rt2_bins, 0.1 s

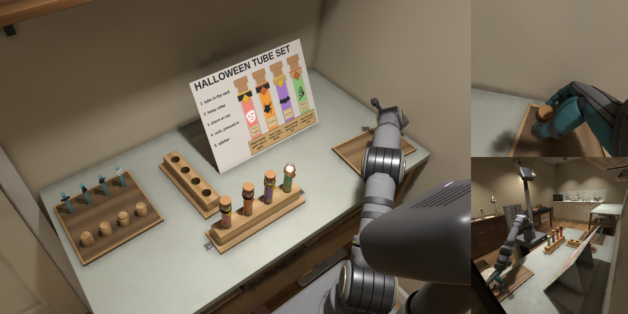R 430 -565 31, 47 -17 -87, -33 -94 0, 26, tips 13 13 104, 13 66 106, 5 37 62. Base. Camera -71 432 960, 55 -39 -74, -58 -82 0

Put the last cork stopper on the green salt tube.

0 128 128 128 128 128 128 191 128 129 128 128 126 128 128 128 128 128 128 128
